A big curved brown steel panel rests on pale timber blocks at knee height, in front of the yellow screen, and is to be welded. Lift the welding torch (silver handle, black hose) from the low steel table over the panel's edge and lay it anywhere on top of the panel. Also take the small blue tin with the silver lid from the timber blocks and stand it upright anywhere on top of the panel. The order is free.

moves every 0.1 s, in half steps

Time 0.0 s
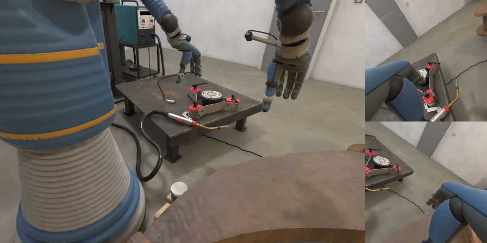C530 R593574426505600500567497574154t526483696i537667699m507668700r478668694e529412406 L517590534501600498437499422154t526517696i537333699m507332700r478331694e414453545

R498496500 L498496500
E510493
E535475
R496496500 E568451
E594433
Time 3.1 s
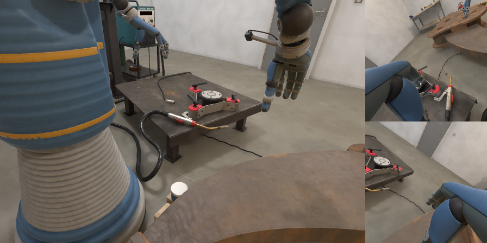C530 R593574426504600500567497575154t526483696i537667699m507668700r478668694e529412406 L455570568502600498401501486154t526517696i537333698m507332700r478331694e344423567

L390464565500534504500
L388464564501534506500e513432449
L388464564501534506500
L388464564501534506500
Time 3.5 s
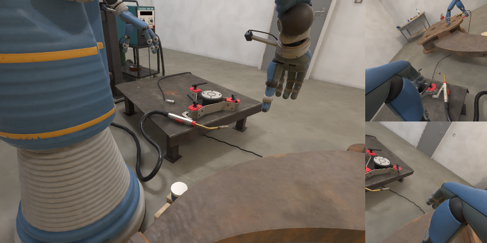C530 R593574426504600500567497575154t526483696i537667699m507668700r478668694e529412406 L437564578502600498400502507154t526517696i537333698m507332700r478331694e337414561

L390464565500534507500
L389464567500536507500e512480481
L393466565500534507500
L405470556500530507500
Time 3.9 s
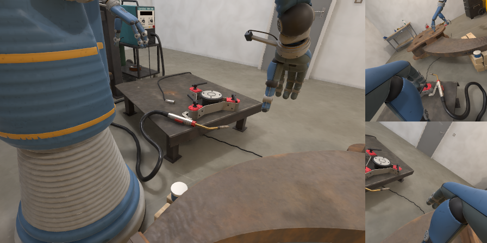C530 R593574426504600500567497575154t526483696i537667699m507668700r478668694e529412406 L420558589502600498404502528154t526517696i537333698m507332700r478331694e332410558

L426476543500522507500
L452484527500514507500
hold
hold
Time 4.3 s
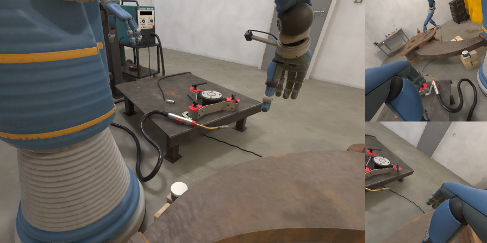C530 R593574426504600500567497575154t526483696i537667699m507668700r478668694e529412406 L410555594500600498408501538154t526517696i537333698m507332700r478331694e330410558

hold
hold
hold
hold
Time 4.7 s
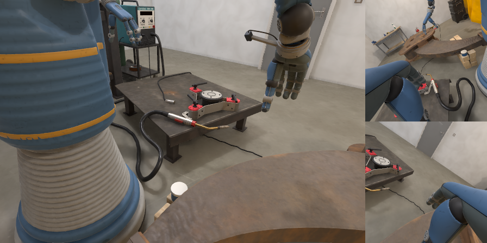C530 R593574426504600500567497575154t526483696i537667699m507668700r478668694e529412406 L410555594498600498408499538154t526517696i537333698m507332700r478331694e332410558

L496496500
hold
hold
L497496501
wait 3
Ri501500500m501500500r500487502
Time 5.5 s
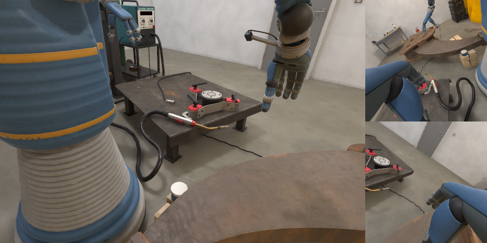C530 R593574426504600500567497575154t526483696i537667699m507668700r478668694e529412406 L409555594498600498408499538154t526517696i537333698m507332700r478331694e332409558

Ri503500500m502500500r500441493
Ri504500500m503500500r502402452
Rm503500500r503418421
Rr503461430
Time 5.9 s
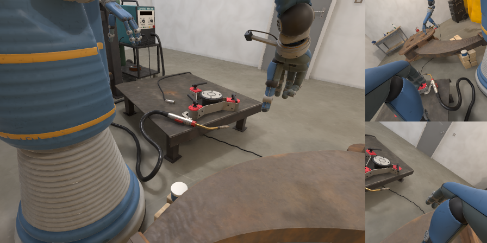C530 R593574426504600500567497574154t526483696i541667699m510668700r480565631e529412406 L409555594498600498408499538154t526517696i537333698m507332700r478331694e332409558

Rr502495462
Rr501500487
Rr500500493
R489504498t500508502i501488501m500492500
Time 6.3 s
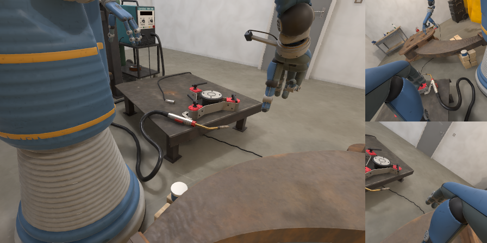C530 R593574426504600500567497575154t526482696i541666699m511668700r482565607e529412406 L409555594498600498408499538154t526517696i537333698m507332700r478331694e332409558

R475516494t500512502i501484501m500488500
R451534488i500487500m500488500
R428552483t500512500i500489500m500488500
R411566479t500510500i500495500m500488500
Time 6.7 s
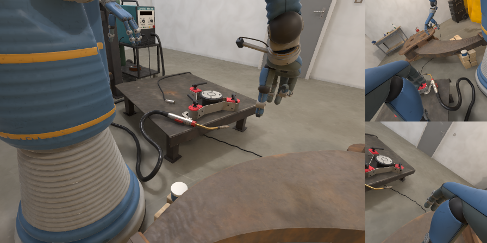C530 R585580424505600500567497574125t527499698i542647700m511651700r481565606e530414408 L409555594498600498408499538154t526517696i537333698m507332700r478331694e332409558

R402572478t500510499i500495500m500495500
R401574477t500503500m500495500
R401574477t500499500i500499500m500499500
R401576477t500503500i500497500m500495500r500500499
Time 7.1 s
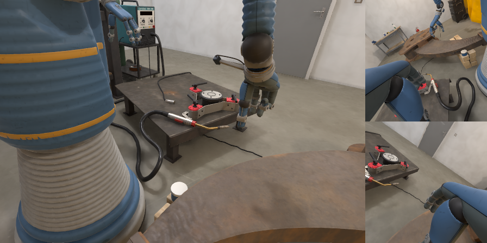C530 R569593421506600501567496574116t527503698i542644700m511646700r481565606e534423414 L409555594498600498408499538154t526517696i537333698m507332700r478331694e332409557

R401576477t500502500i500499500m500498500r500500501
R402576478t500505500i500497500m500498500r500500499
R404576480t500499500i500501500m500501500r500500501e535594527
R404576480t500499500e534600524
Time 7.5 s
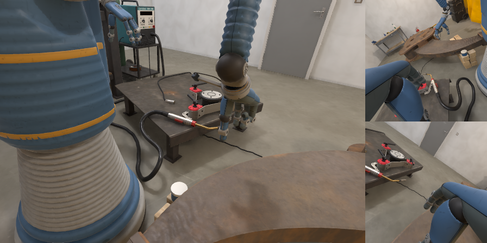C530 R553606417506600500567496574111t527507698i542643700m511644700r481565606e541437418 L409555594499600498408499538154t526517696i537333698m507332700r478331694e332409558

R402576478e533606523
R401576477
R401574477
R401574477
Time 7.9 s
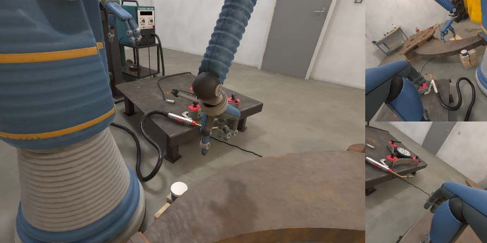C530 R536619414506600500567496574112t527506698i542644700m511644700r481565607e546456421 L409555594499600498408499538154t526517696i537333698m507332700r478331694e332409558

R401574477
R401574477
R403574477
R405576478
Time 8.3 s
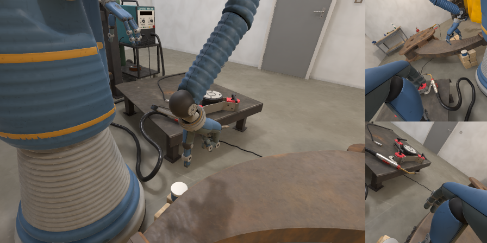C530 R520632410506600500567496574112t527506698i542644700m511644700r481565607e550478420 L409555594499600498408500538154t526517696i537333698m507332700r478331694e332409558

R410580478
R422588481
R438598482
R457596485
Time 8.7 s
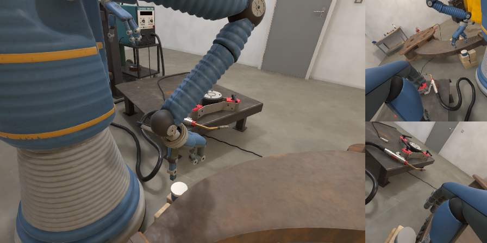C530 R508647407506600500567496574112t527506698i542644700m511644700r481565607e549501419 L409555594499600498408500538154t526517696i537333698m507332700r478331694e332410558

R471584489
R483556494
R490528496
hold
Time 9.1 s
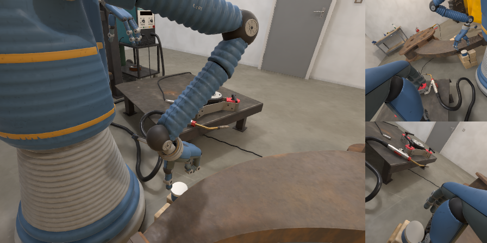C530 R505657406505600500567496574112t527506698i542644700m511644700r481565607e546514417 L409555594499600498408499538154t526517696i537333698m507332700r478331694e332410558

hold
hold
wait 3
R500496500
hold
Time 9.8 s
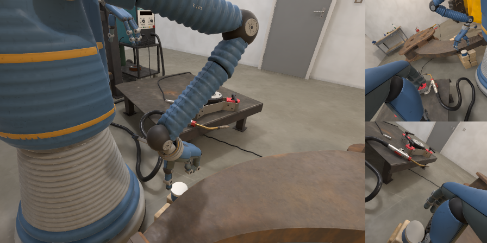C530 R505657406504600500567497575112t527506698i542644700m511644700r481565607e546514417 L409555595499600498408499538154t526517696i537333698m507332700r478331694e332410558

hold
hold
R498508499
R498520499
R498538499
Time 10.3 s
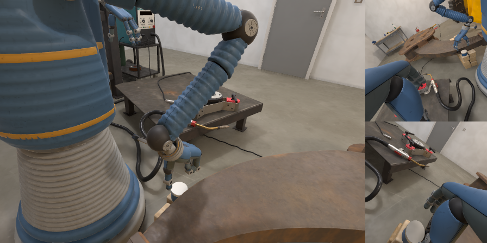C530 R505658406504600500567497575112t527506698i542644700m511644700r481565607e546515417 L409555595499600498408499538154t526517696i537333698m507332700r478331694e332410558

R498550499
R500556500
R498558499
R497558501
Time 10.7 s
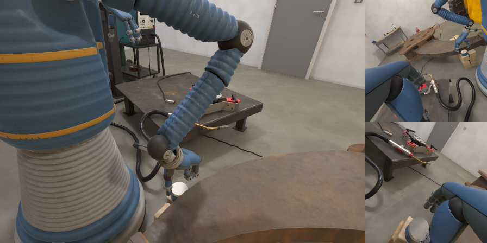C530 R505668406504600500567497575112t527506698i542644700m511644700r481565607e543522417 L409555595499600498408499538154t526517696i537333698m507332700r478331694e332410558

R497558501
R497558501501500498500
R499558502
R500550500
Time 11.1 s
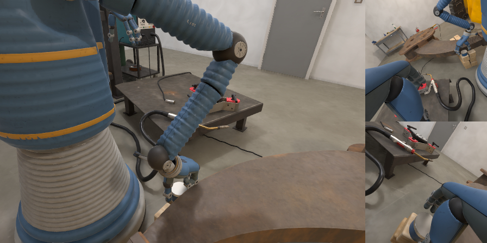C530 R504678406505600501567496575112t527506698i542644700m511644700r481565607e540530416 L409555595499600498408500538154t526517696i537333698m507332700r478331694e332410558

R500538500
R498534496t500504500i500495500m500496500
R498530496i500494500m500495500
Rt500504500i500494500m500495500
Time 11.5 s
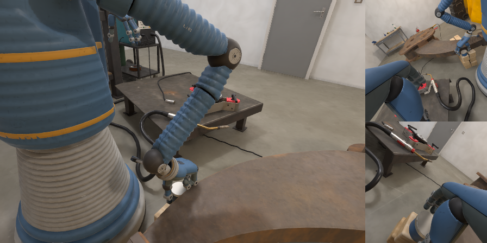C530 R505680407512599500566492575106t527508698i542640700m511641700r481564606e537534417 L409555595499600498408500538154t526517696i537333698m507332700r478331694e332410558

Rt500504500i500494500m500495500
Rt500504500i500495500m500495500
Rt500504500i500495500m500495500
R499522494t500504500i500495500m501495500
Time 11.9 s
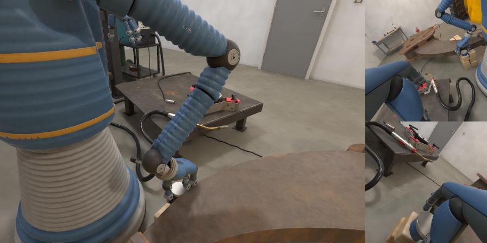C530 R505681407513599500565492575096t527513698i542633700m511635700r481564606e537535417 L409555595499600498408500538154t526517696i537333698m507332700r478331694e332410558

Rt500504500i500495500m501495500
Rt500504500i500495500m500495500
Rt500504500i500495500m500495500
Rt500504500i500495500m500495500
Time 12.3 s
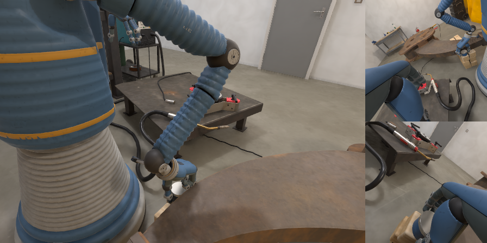C530 R504683408509600498565495576085t527517698i542627700m511629700r481565605e537534418 L409555595499600498408499538154t526517696i537333698m507332700r478331694e332410558

Rt500504500i500495500m500495500
Rt500504500i500495500m500495500
Rt500504500i500495500m500495500
Rt500505500i500495500m500495500
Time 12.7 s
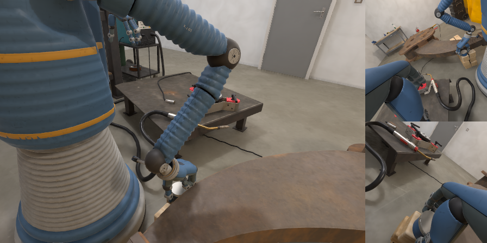C530 R504683408508600498565496576074t527522698i541621700m511622700r481565605e537534418 L409555595499600498408500538154t526517696i537333698m507332700r478331694e332410558

Rt500505500i500495500m500495500
Rt500505500i500495500m500495500
Rt499500500i500495500m500499500
Ri500495500
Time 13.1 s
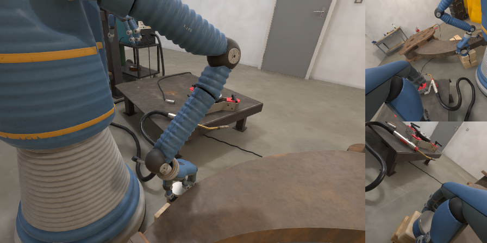C530 R504683408508600498565496576066t527525698i542615700m511619700r481565605e537534418 L409555595499600498408500538154t526517696i537333698m507332700r478331694e332410558

Rt500505499i500499500m500497499r500500501
Rt501515498i500496499m500493498r500501497
Rt502522497i499492498m500490497r500500495
Rt501523497i499491498m499489497r500500495
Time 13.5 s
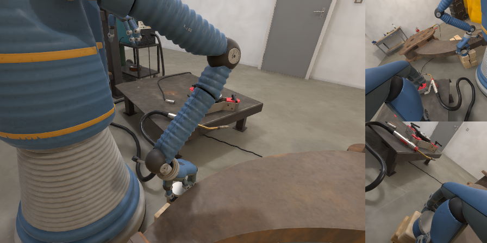C530 R504683408508600499565496576063t527527698i542613699m511618699r481566603e537534418 L409555595499600498408500538154t526517696i537333698m507332700r478331694e332410558

Rt501523496i499490498m499488497r501500496
Rt501523497r501501496
Rm500489498r500501496
R507502485r500501496
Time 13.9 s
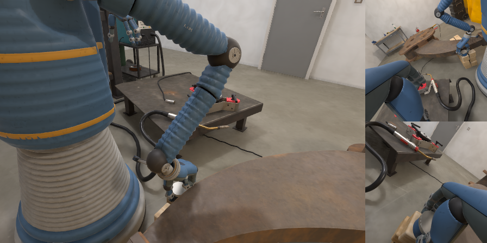C530 R504683408507600499565497576062t526527698i542613699m511617699r481567598e537533418 L409555595499600498408500538154t526517696i537333698m507332700r478331694e332410558

Rr500501496
hold
R504494486r500501496
R503482488
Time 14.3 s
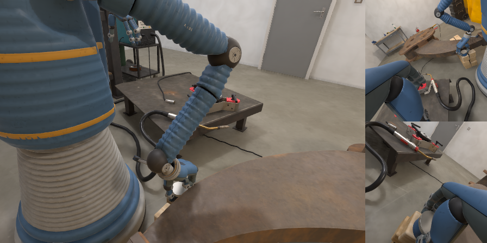C530 R504683408506600499565497576062t526527698i542613699m511617699r481569595e537533418 L409555595499600498408500538154t526517696i537333698m507332700r478331694e332410558

R502460489
R501434491r501500497
R502416494
R498408503
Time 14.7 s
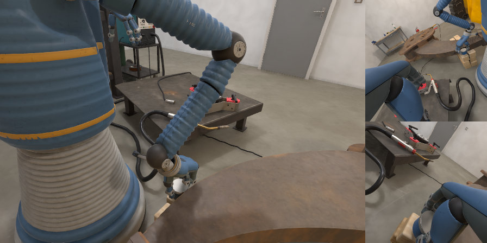C530 R504674406506600500566496575062t526528698i542613699m511618700r481570591e540528417 L409555594498600498408499538154t526517696i537333698m507332700r478331694e332409558

R499408502 L498498499
R500406500
R504410498
R510416495 L499496497
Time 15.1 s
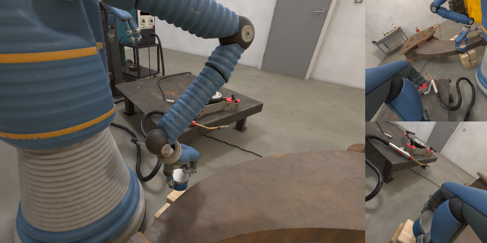C530 R504659407505600501567496575062t526528698i542613699m511618700r481570591e545516418 L409555594498600498408499538154t526517696i537333698m507332700r478331694e332410558

R521428490500502500500
R536442485
R550460477500504500500
R565476472502506501500
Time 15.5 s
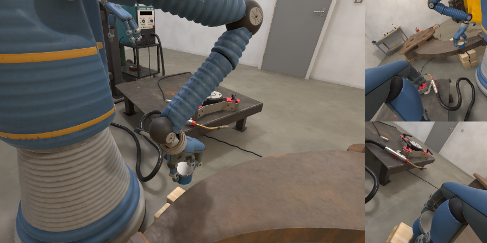C530 R509649405505600500567496574062t526528698i542613699m511618700r481570591e548506417 L409555594498600498408499538154t526517696i537333698m507332700r478331694e332409558

R574488466
R580492463500506500500
R580492463498506499500
R579492465499508497500
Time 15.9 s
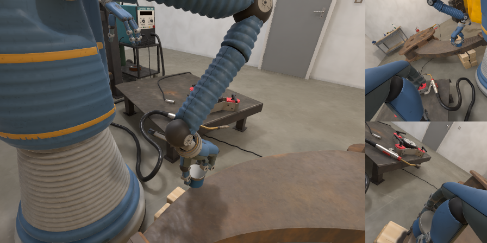C530 R521648399504600501570497572062t526528698i542613699m511618700r481570591e551498412 L409555594498600498408499538154t526517696i537333698m507332700r478331694e332409558

R579492465499508497500
R579494465499508497500
R578494462
R578494462499506497500
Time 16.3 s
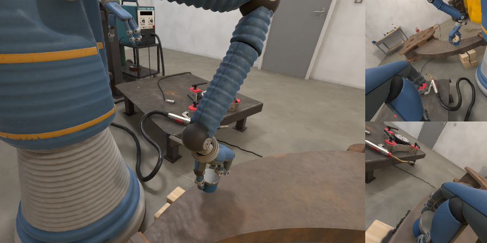C530 R535648394504600501572497569062t526528698i542613699m511618700r481570591e553493407 L409555594499600498408499538154t526517696i537333698m507332700r478331694e332409558

R578492462499508497500
R578494462499508497500
R578494462499508497500
R578492462498506496500
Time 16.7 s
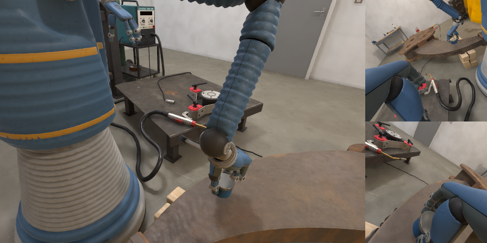C530 R548648387504600501575497566062t526528698i542613699m511618700r481570591e555489402 L409555594498600498408499538154t526517696i537333698m507332700r478331694e332410558

R580494460498506496500
R580494463499506497500
R578500462499508497500
R577506464499508497500
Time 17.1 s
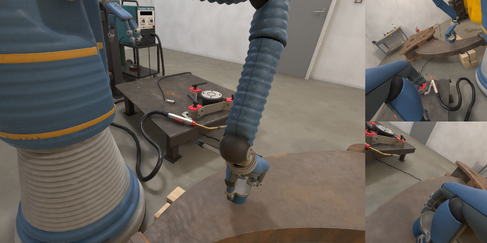C530 R561648381504600501577497564062t526528698i542613699m511618700r481570591e556487398 L410555594498600498408499538154t526517696i537333698m507332700r478331694e332410558

R576514465
R575520467498506496500
R568522472
R554518478499506497500
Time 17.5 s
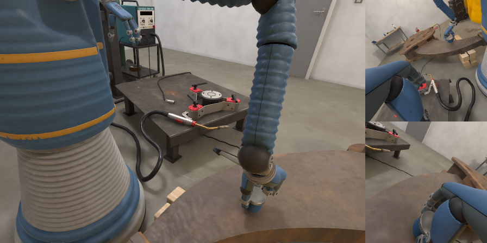C530 R574652376504600500579497561062t526528698i542613699m511618700r481570591e556490393 L410555594499600498408499538154t526517696i537333698m507332700r478331694e332410558

R536512485
hold
R506498499
hold
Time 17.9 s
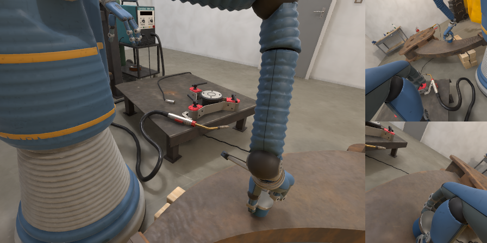C530 R579654374504600500580497560062t526528698i542613699m511618700r481570591e556492391 L410555594498600498408499538154t526517696i537333698m507332700r478331694e332410558

hold
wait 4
R497494501
hold
hold
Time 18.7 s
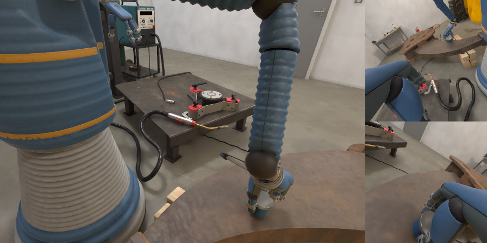C530 R579654374505600500580496560062t526528698i542613699m511618700r481570591e556492391 L409555594498600498408499538154t526517696i537333698m507332700r478331694e332410558

R498494499
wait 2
R497498501
R498500503498500499500
R497506505
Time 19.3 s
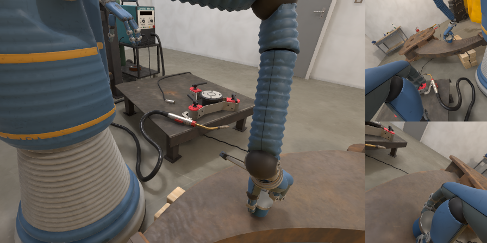C530 R579655374505600500580496560062t526528698i542613699m511618700r481570591e556492391 L409555594498600498408499538154t526517696i537333698m507332700r478331694e332410558

R498508506
R498512506497500498500
R498512506
R498514506
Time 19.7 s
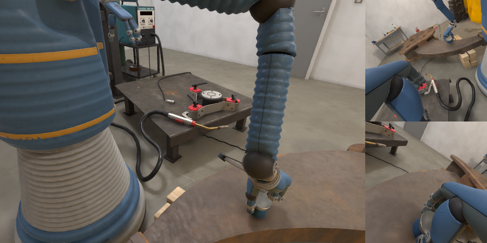C530 R579658375506600498580497560062t526528698i542613699m511618700r481570591e556494393 L409555594498600498408499538154t526517696i537333698m507332700r478331694e332410558

R498514506
R499512502
R499506502
hold
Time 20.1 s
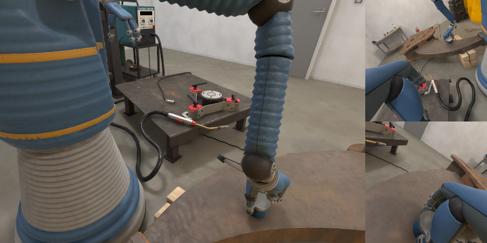C530 R579659375506600498580497560062t526528698i542613699m511617699r481570591e556496393 L409555594499600498408499538154t526517696i537333698m507332700r478331694e332409558

hold
R499506502t501517498i499493499m500491498r500500499
Rt500506500i500498500m500497500r500500499
Rt500499500i500501500m500501500r500500501
Rt500498500i500503500m500502500r500500501
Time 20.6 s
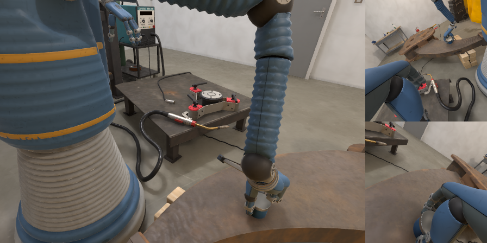C530 R579660376506600498580497560065t526525698i542613700m511618700r481569591e556497393 L409555594498600498408499538154t526517696i537333698m507332700r478331694e332410558

Rt500498500i500504500m500504500
Rt500497500i500505500m500504500
Rt500490500i500515500m500512500r500497506 L496498500
Rt500486500i500518500m500515500r500498508
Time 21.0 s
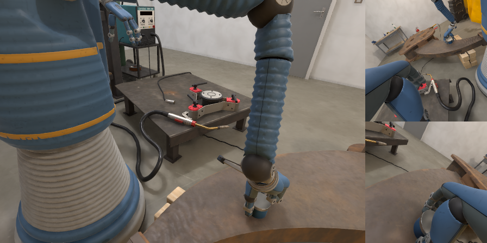C530 R579660376506600498580497560082t526519698i542625700m511627700r481567594e555497393 L409555594498600498408499538154t526517696i537333698m507332700r478331694e332410558

R498496499t500492500i500515500r500499508
Rr500499508
Rm500501500r500498507
Rt500501500r500498505
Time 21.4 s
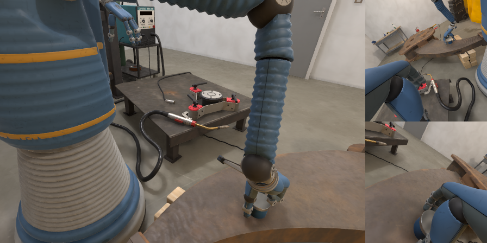C530 R579660376506600498580497560097t526513698i542636700m511636700r481566605e555497393 L409555594498600498408499538154t526517696i537333698m507332700r478331694e332410558

R498494499
R498484499r500499501
R498468499
R501448498
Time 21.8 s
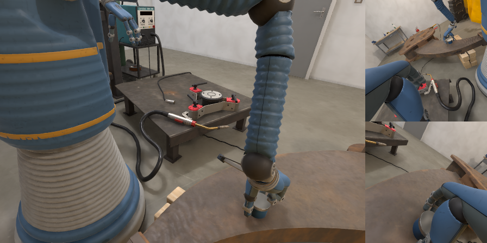C530 R579658375506600498580496560096t526514698i542636700m511636700r481564606e556496393 L409555594498600498408499538154t526517696i537333698m507332700r478331694e332410558

R499430497502500501500
R502422497
R500422496502498504500
R501432498
